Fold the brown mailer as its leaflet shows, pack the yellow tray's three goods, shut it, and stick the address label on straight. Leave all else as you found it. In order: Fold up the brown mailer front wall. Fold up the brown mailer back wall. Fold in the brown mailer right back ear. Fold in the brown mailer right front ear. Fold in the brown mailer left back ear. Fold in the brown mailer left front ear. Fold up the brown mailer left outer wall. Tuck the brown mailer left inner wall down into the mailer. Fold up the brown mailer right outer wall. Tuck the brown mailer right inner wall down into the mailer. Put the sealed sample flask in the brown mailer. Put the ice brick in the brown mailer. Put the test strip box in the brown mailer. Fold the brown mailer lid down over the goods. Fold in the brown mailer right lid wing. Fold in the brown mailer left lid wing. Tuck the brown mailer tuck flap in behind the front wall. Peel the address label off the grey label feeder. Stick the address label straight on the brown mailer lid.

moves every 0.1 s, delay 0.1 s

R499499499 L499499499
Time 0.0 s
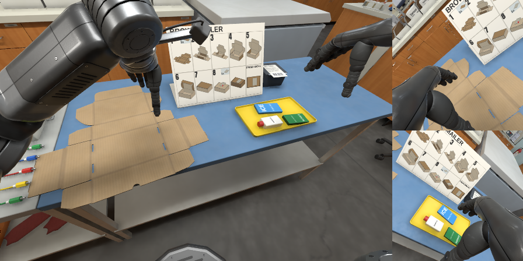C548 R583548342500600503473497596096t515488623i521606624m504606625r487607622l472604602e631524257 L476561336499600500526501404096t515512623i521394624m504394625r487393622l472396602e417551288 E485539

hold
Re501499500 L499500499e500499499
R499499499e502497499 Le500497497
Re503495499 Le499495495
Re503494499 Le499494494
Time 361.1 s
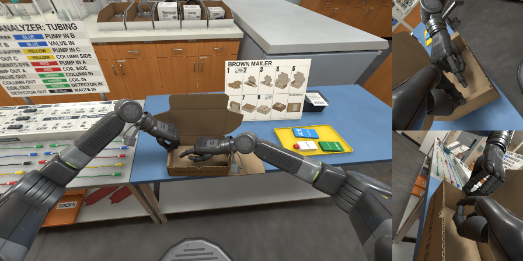C547 R499640341459591508411459518000t533578595i529610622m505540564r490538559l478537555e600598289 L475626342501600501400501494000t512450621i520460622m504446627r488452620l472447610e402595287 E497546

R484518505502491505500 Lt505487495m500509495
R485517505501491505500 Lt506486494i500501499
R490512502501494504500
R495505501
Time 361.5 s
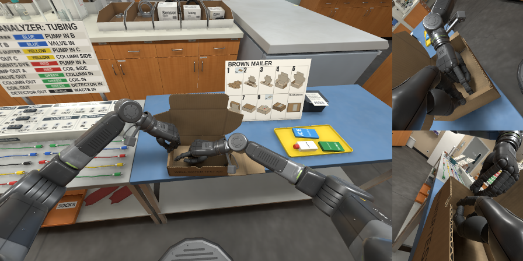C547 R493646342453588504412453508000t533578595i529610622m505540564r490538559l478537555e593603289 L475626342501600501400501494000t512450621i520460622m503447626r488452620l472447610e402595287 E497546

Lt506479490i499507497m502512495r500501500l501504500
Lt506484493i499504498m502510496r499500500
Lt504496499i500496501m501505497r500498501l500500499
Lt504499500i501494502m500505497r500498501l500497499
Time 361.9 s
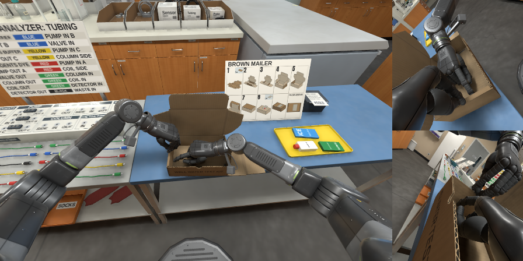C547 R493647342452588505413452507000t533578595i529610622m505540564r490538559l478537555e591605289 L476626342501600501400501494000t510450621i519461621m504446627r488452620l473451609e402595287 E497546

Lt506490496i501498500m501508495r500499500
R500500503 Lt506485493i500501500m501510495r500501499
Lt506484493i500502500
Lt506483492i500502500m501511495
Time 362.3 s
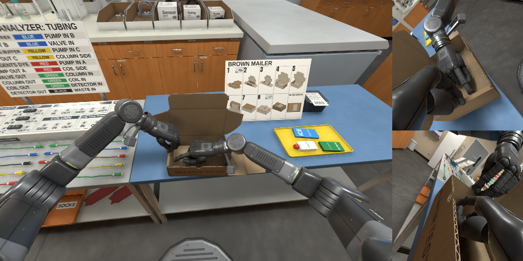C547 R493647343452588505413452507000t533578595i529610622m505540564r490538559l478537555e591605289 L475627342501600501400501494000t512449621i520461621m503446627r488451620l472447609e402595287 E497546

Li500502499
Lt506486493i500500499m502510495
Li499500500
Lt506480489i499505498m502513494l500504500
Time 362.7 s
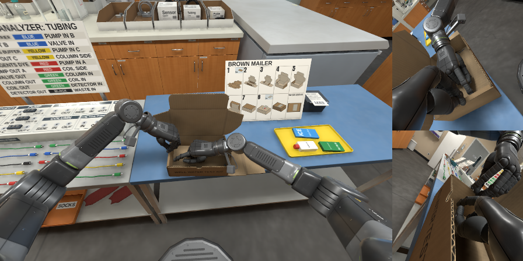C547 R493647343452588504413452507000t533578595i529610622m505540564r490538559l478537555e591605289 L475627343501600501400501494000t512448621i520461620m504446627r488450620l472447609e402595287 E497546

R499499500 Li499504498m501513494l500500501
R498499500 Lt507479488i500505497l500499500
R497499500 Lt507480489i500504498
Lt507479489
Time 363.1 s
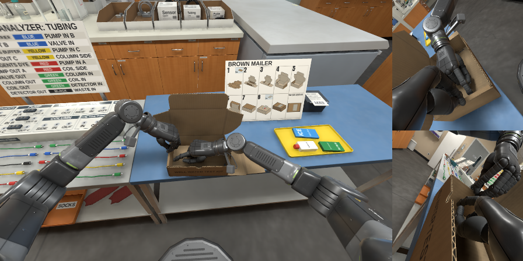C547 R492647343452588504413452507000t533578595i529610622m505540564r490538559l478537555e591605289 L475627342501600501400501494000t512448621i520462620m502445627r488451620l472448609e402595287 E497546

R498499500
R498500500 Lt507481490i500502499m503513494
R498500500
R498500500
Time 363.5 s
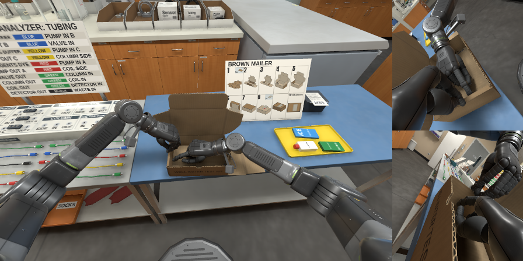C547 R492647343452588505413452507000t533578595i529610622m505540564r490538559l478537555e590605289 L475627342501600501400501494000t511448621i520462620m504445628r488451620l472447609e402595287 E497546

R498499500 Lt507479488i500504498m500514492
R498498500 Lt507478488
R498499500 Lt507479488
R498499499 Lm503513493
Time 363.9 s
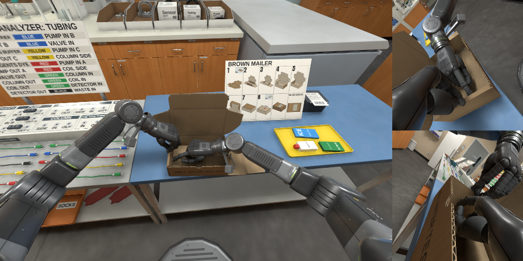C547 R491646343452588505413452507000t533578595i529609622m505540564r490538559l478537555e590605289 L475627342501600501400501494000t511448621i519462620m501446627r488451620l472447609e402595287 E497546

R497499500i500502499 Lt508479489i500503498
Lt508477488i500504498
R497500500 Lt508477487m502514493
R497500499i500503498
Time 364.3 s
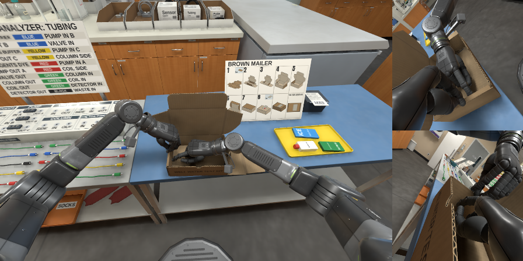C547 R491646343452588504413452507000t533578595i529608622m505540564r490538559l478537555e589605290 L475627342501600501400501494000t511448621i520463620m504445627r488452619l472447609e402595287 E497546

hold
R497500500i500504498
R496500500i500504498
R496500500i500503499
R500500500 L499499500500500500500
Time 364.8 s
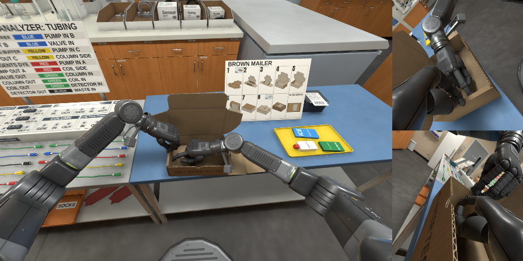C547 R490646343452587504413451507000t533578595i529607622m505540564r490538559l478537555e589605290 L475627343501600502400501494000t511448621i520463620m505444627r488452619l472447609e402595287 E497546

hold
R500500500i500504499 L500500500
Ri500504499 Lr500501500
Ri501504499
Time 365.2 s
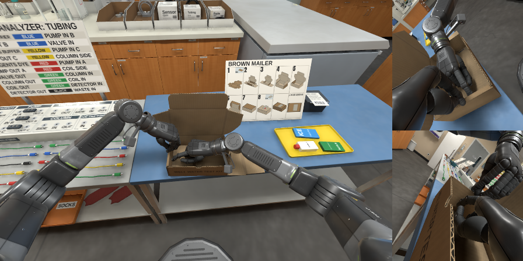C547 R490646343452588504413452507000t533578595i528608621m505540564r490538559l478537555e590605289 L475627342501600502400501494000t511448621i520462620m505444627r488451620l472447609e403595286 E497546

Ri501505498
Ri501506498 Lr500501500
L500502499
Ri501506498 L500503499r500501500
R499499499 L500504499r500501500
L500505499
L500506499
L500507499
L500508499
Ri502506497
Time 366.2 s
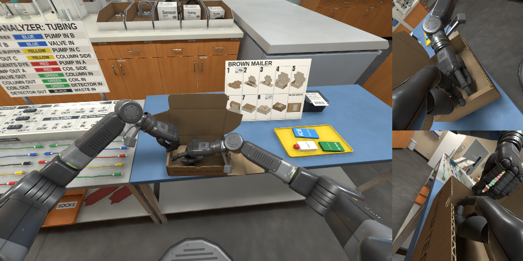C547 R490646343452588505412452507000t533578595i528610621m505540564r490538559l478537555e589605290 L475627343501600502400501494000t511448621i520463619m505444627r488453620l472447609e402595287 E497546

L499509499
L499510499
L499511499t507481489i500501499m499514493
Lt506486493i500498501m499512494r500499501
L499512499t506491496i501495503m500511495r500498501
L499513499t505496499i501492505m502508497r500497502
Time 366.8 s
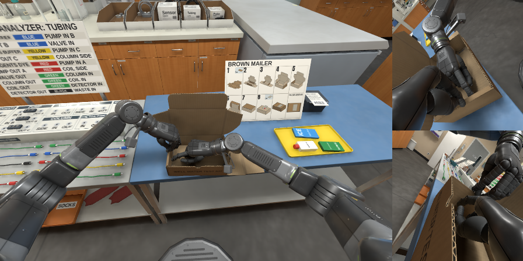C547 R490646343452588505413452507000t533578595i529610621m505540564r490538559l478537555e589605290 L476627343501600503400501494000t511450621i519465618m503445627r488454619l472447609e402596287 E497546

Lt505501501i501489506m502506497r500496502
hold
Ri502505498 Lt505499501m501507497
Lt505498500i501490505r499496502
Lt505497499
Lt505496499i501491505m501508496
Lt505495499
R499499500 L498509499t505494498i501492504m501509495
R501499500i501504498 L498504499t506493497i501492504
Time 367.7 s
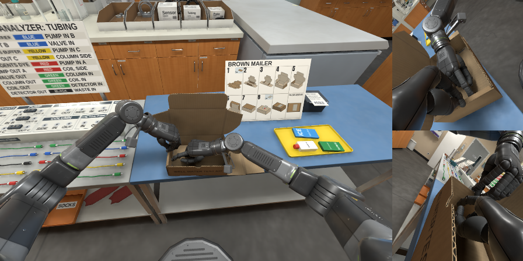C547 R490646343452588505413452507000t533578595i529610621m505540564r490538559l478537555e589605290 L476627343501600503400501494000t511450621i519465618m504445628r488452620l472447609e403596287 E497546

R502499500 L497495500t506492497i501493504
R503500499i501504499 L497484500t506491496i501494503m500510495
L495478500500500498500t505490496i500497502
R502499499i500498501 L492479499500500496500t505489495r500501500
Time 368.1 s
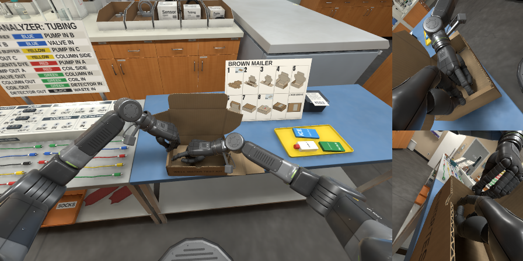C547 R492646342452588504413452507000t533578595i530614620m505540564r490538559l478537555e590605288 L475624343501600501400501494000t511449621i520460621m504445627r488450621l472447609e402594287 E497546

Ri499496501 L484487498500500493500t506488495i500500501m501511495
Ri499496501 L477496498500499491500t506489495
L473503497500499490500t506491496i500499500m502510495
L472506497500499491500t505500500i500496501m502507496r500499500
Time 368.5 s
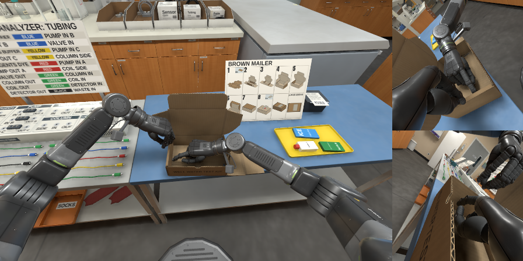C547 R492646342452588504413452507000t533578595i529610621m505540564r490538559l478537555e590605289 L468620343510599502401510493000t511449621i520458622m503445627r488451621l472447609e396594282 E497546

L473508497500500492500t505499500m501508497
L474510497500500494500t505494498i500499500m501509496r500500501
L479509497500500495500t506491497i500500499r501500500
L484507498500500497500t505494498i500498500m501508496r500501500
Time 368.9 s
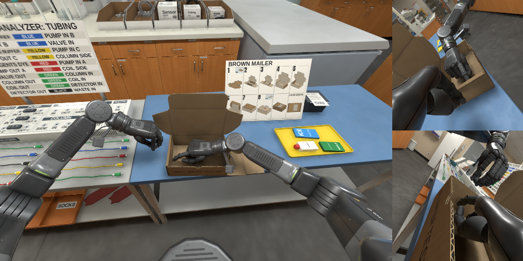C547 R492646343452588504412452507000t533578595i529610621m505540564r490538559l478537555e590605289 L458623342521598502402521493000t511450621i520459622m504445628r488450621l472447609e392596275 E497546

L491504499500500498500
hold
L500500499
Lt506494498i500499500
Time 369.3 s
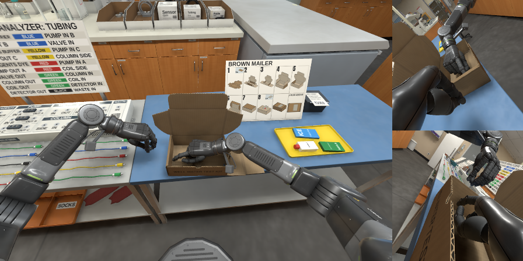C547 R492646343452588504412452507000t533578595i529610621m505540564r490538559l478537555e590605289 L455625342523597502403523493000t511450621i520458622m504445628r488451621l472447609e391596273 E497546

Lt506493498
hold
Lt506494498
R501499498 Lt505496499i500498501
R502499497
hold
Lt505497499i500498500
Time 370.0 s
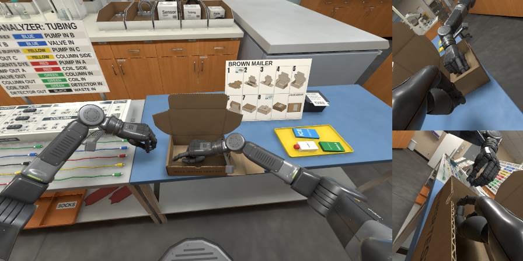C547 R492646342452588504412452507000t533578595i529610621m505540564r490538559l478537555e591605288 L455625341523597502403523493000t511450621i520458623m504445628r488451621l472447609e391596273 E497546

Lt505498499i500497500m501507496
Lt505497499
Lt506493498i500499500m501508496
Lt505494498m500505498
Lt520488495i502479506m500499500r500498501
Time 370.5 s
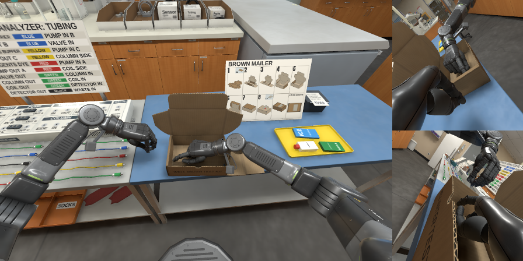C547 R492646342452588504412452507000t533578595i529610621m505540564r490538559l478537555e591605288 L455625341523597502403523493000t511450621i520458622m504445628r488451621l472447609e391596273 E497546

Lt538478487i505445505m499468506r498481505l496492502
Lt548468475i506413487m498428495r495448503l488472501
Lt546462464i507412473m501419481r495424488l486452492
Lt516462460i501446471m502440474r497427473l492444478
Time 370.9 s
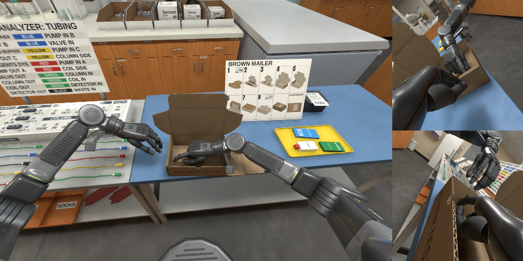C547 R492646342452588504412452507000t533578595i529610621m505540564r490538559l478537555e591605288 L455625341523597502403523493027t557421600i527378616m502379626r483401625l461420610e391596273 E497546

Lt498475473i500481484m502473482
Lt496488487i499495495m501490491r501483485l500481486
Lt498496495i500497496m500493493r500494494l502492492
Lt499499500m500494494l501495495
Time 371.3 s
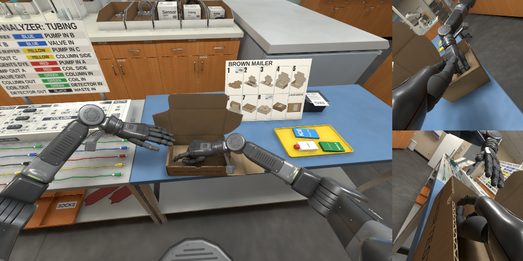C547 R492646342452588504412452507000t533578595i529610621m505540564r490538559l478537555e591605288 L455625341523597502403523493027t556396574i527359600m504350606r483357599l459381589e391596273 E497546

Lt499500501
Lm500499498r500499499
Lm500498498r500499498
hold
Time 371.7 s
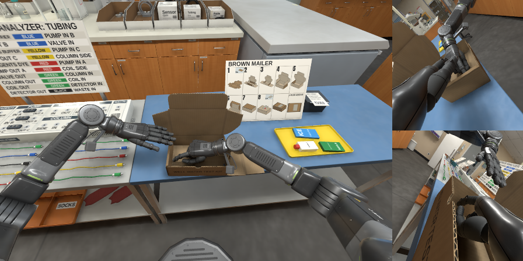C547 R492646342452588504412452507000t533578595i529610621m505540564r490538559l478537555e591605288 L455625341523597502403523493029t555396575i527357597m504348604r482354597l460377585e391596273 E497546

Lm500498498r500499498
Lt500500499m500498497r500499498
hold
L501500499m500500499
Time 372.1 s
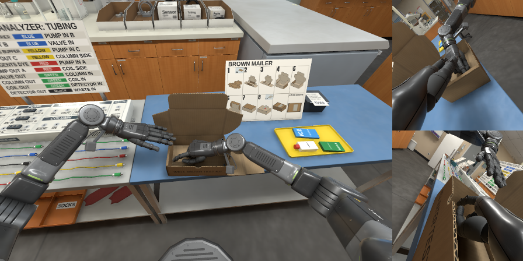C547 R492646342452588504412452507000t533578595i529610621m505540564r490538559l478537555e591605288 L455625341523597502403523493030t555396575i527357597m504346601r482357600l460377585e391596273 E497546

L502503499m500501501
L503508498r500497497
L504514498
L504517498r500497497
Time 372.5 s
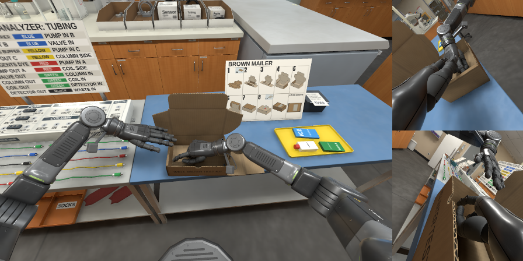C547 R492646342452588504412452507000t533578595i529610621m505540564r490538559l478537555e591605288 L456628341523597502403523493030t555396574i527357597m504346601r482355598l460377585e392598273 E497546

L505518499r500498497
L505517499
L504514499
L502510499r500499498
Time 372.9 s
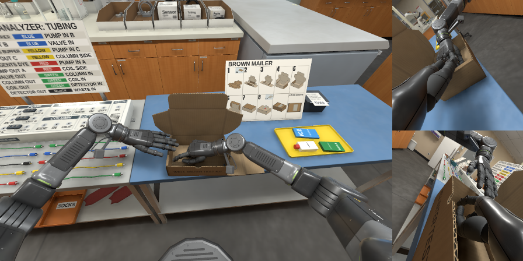C547 R492646342452588504412452507000t533578595i529610621m505540564r490538559l478537555e591605288 L458635341523597502403523493030t555396574i527357597m504346601r483356599l460377585e393600272 E497546

Lr500499498
hold
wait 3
L501500499
L501501499
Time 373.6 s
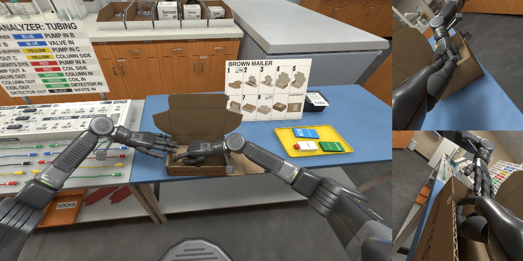C547 R492646342452588504412452507000t533578595i529610621m505540564r490538559l478537555e591605288 L458637341523597502403523493030t555396574i527357597m504346601r483358601l460377585e394601272 E497546

L500503499
L500503499
L500503499
L501503499
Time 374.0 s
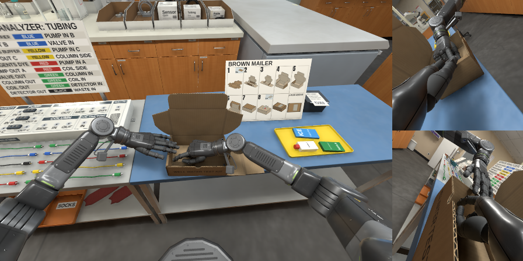C547 R492646342452588504412452507000t533578595i529610621m505540564r490538559l478537555e591605288 L458638341523597502403523493030t555396574i527357597m504346601r483358601l460377585e394601272 E497546

L501503499r499498497
L501504498r499498497
L500504498r499498497
L500505498r499498496
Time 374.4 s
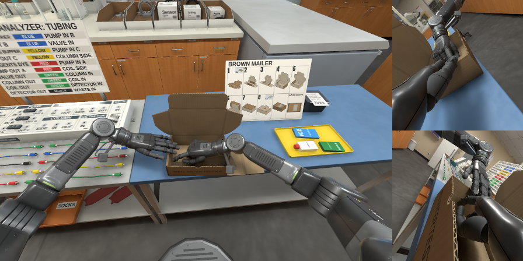C547 R492646342452588504412452507000t533578595i529610621m505540564r490538559l478537555e591605289 L458639341524597502403524493030t555396574i527357597m504346601r482356599l460377585e394602271 E497546

L500505499r500498497
L500506499r500498497
R500499500 L500506499r500499497
L500507498r500499497
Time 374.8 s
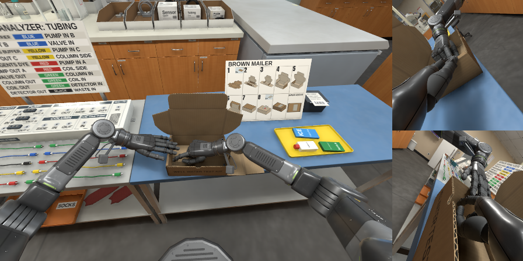C547 R492646342452588504412452507000t533578595i529610621m505540564r490538559l478537555e591605289 L458640342524597503403525493030t555396574i527357597m504346601r482354597l460376585e395602271 E497546

L500507498r500500498l500501500
L500508498r500500498l500501501
L500509498r500500499l500502502
L500509498r499500498l500501502
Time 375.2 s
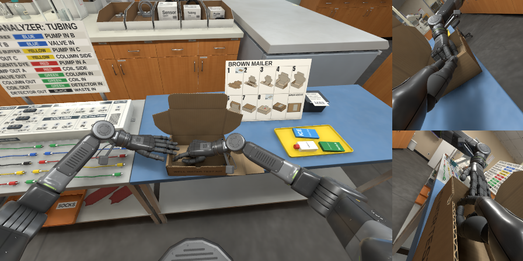C547 R492646342452588504412452507000t533578595i529610621m505540564r490538559l478537555e591605289 L458641342525597504404526493030t555396574i527356596m504346601r482352594l460375582e395603271 E497546

L500510498r499500498l500502503
L500510498r499500497l500503504
L500510498i500502502r499499497
Li500503504m500501501r499499496
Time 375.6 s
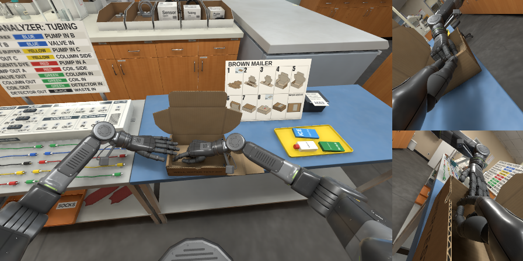C547 R492646342452588505412452507000t533578595i529610621m505540564r490538559l478537555e591605289 L458642342526596504404526493031t555396574i527354594m504346601r482351592l459374581e395604271 E497546

Lr501502503l501505506
Lr501502504l501506507
Li499505506m500502502r501503505l501506508
Lr500503505l501507508
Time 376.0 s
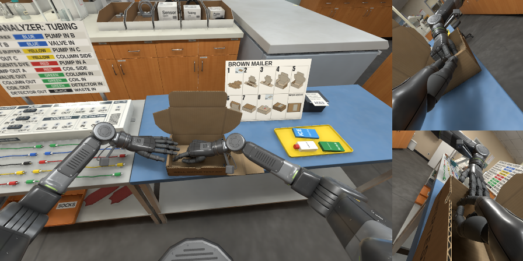C547 R492646342452588505412452507000t533578595i529610621m505540564r490538559l478537555e591605289 L458643342527596504404527493031t555396574i527354593m504346601r482352593l460374581e395604271 E497546

L499508498i500505506l501508509
R503497500 L499506498i500506506m501501502r500502502
R512491500500499498500 L498500498i500505506m501500500r501503503l501509509
R521485500500498497500 L497494497497499504500i500505505m500499499r501503503
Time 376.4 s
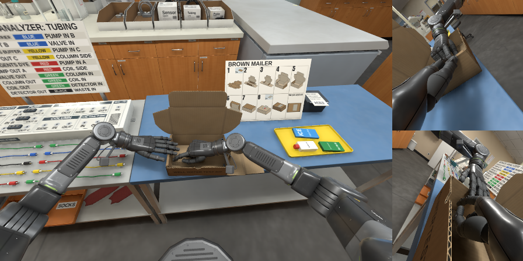C547 R493646342452588504412452507000t533578595i529610621m505540564r490538559l478537555e592604289 L458642342527596504404527493029t555396574i527357597m504347603r482354596l460375582e395603271 E497546

R526482500499499497500 L498488497i500504504r500501501l501508508
R526480498499500498500 L499485497498498503500i500501502l502508508
R525477496499503498500 L499482498499498503500i500497497r500499500l502506506
R523476495500505498500 L500483498i500496496l500498499e493490503
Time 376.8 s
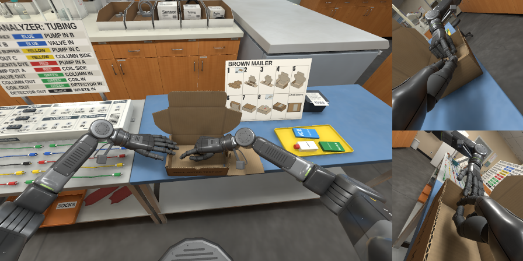C547 R503639342456590503411456506000t533578595i529610621m505540564r490538559l478537555e601599287 L458638341524597503403524491028t555396574i527360601m504347602r482356598l461384591e393601270 E497546

R521475495500506498500 L500489498500500502500i500499498l499495495e495493502
R520475495500506498500 Li500501500r500499499l499494494
R520475494500506499500 Lr500499498l499495495
R521477492500507499500 Li500496495l500497498
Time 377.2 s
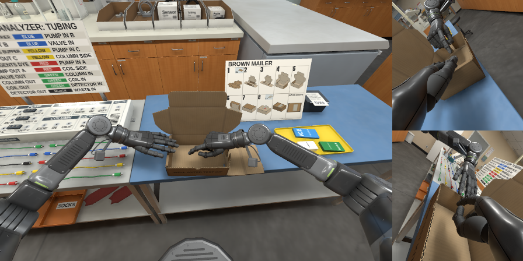C547 R511629340459591507410458514000t533578595i529610621m505540564r490538559l478537555e610592284 L457634340522598503403522490027t555396574i526362603m504347602r482354597l461379587e392600271 E497546

R524481490499508499500e525479485 Ll500499499
R525487489500509499500 L501498499500500501500r500499498
R524494488501510501500 L503494499500500503500i501496495
R521499486501512503500 L506490499499500506500l500501501
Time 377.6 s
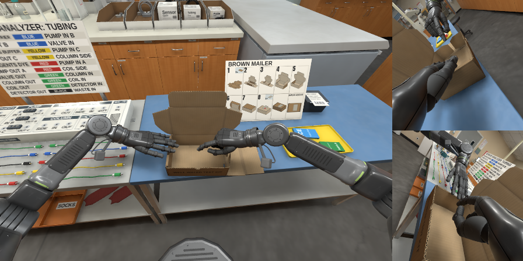C547 R520623337461591512412459524000t533578595i529610621m505540564r490538559l478537555e620585276 L457634340521598503403521490028t555396574i526360601m504347602r483357600l461379588e392599272 E497546

R520500484502512504500 L509488500499500508500l499498497
R520500482502512503500 L510489500499500508500i500501500r499497497
R520500481502512503500 L510490500500500508500i500497496
R520500481502513504500 L510492499499500508500r500497497
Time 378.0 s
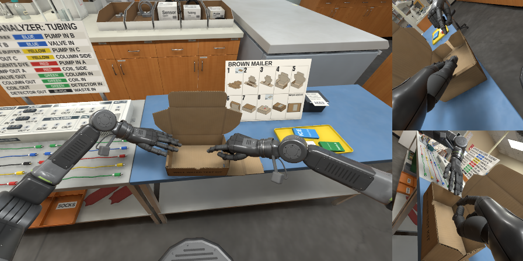C547 R527623332459589520418455535000t533578595i529610621m505540564r490538559l478537555e626581268 L460631341512599501401512490028t555396574i526360601m504347602r483357600l461380589e393597275 E497546

R520500481502513504500 L510495499499500508500r500498497
R518500481502512504500 L510497499499500507500
R514500482502510503500 L510499500500500506500i500501500
R511501484502509503500 L508500500500500506500i500497496r500499498
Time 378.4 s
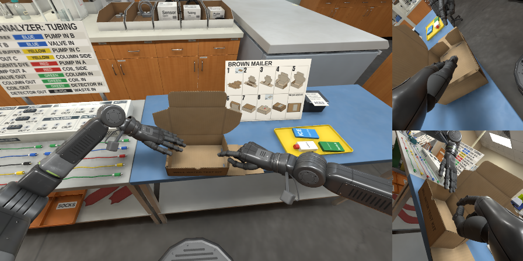C547 R536623325459586530429449549000t533578595i529610621m505540564r490538559l478537555e633573253 L464629341500600500401500490028t555396574i526359600m504347602r483356599l460380589e396595281 E497546

R510502486501509503500e503506471 L508500500500500506500r500499498
R509502486501509503500e501508469 L507501500499500506500r500498497
R509502486502509502500e498511466 L507503500499500506500r500498497
R510503485503509503500e494518457 L508503500500500506500
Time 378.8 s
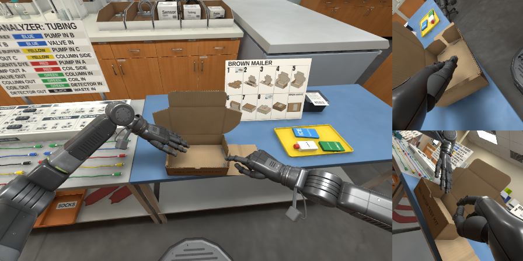C547 R540623320459584536436446555000t533578595i529610621m505540564r490538559l478537555e634575244 L466629341493600500401493490028t555396574i526359600m504347602r483357601l460380588e398594284 E497546

R512507484505510504500e488524448 L509504499500500506500i500501500
R513512482506511504500e481528441 L509505499499500507500i501497497
R512516481507511504500e474528438 L509504500499500507500
R511522481506510504500e468528440 L509506500500500507500
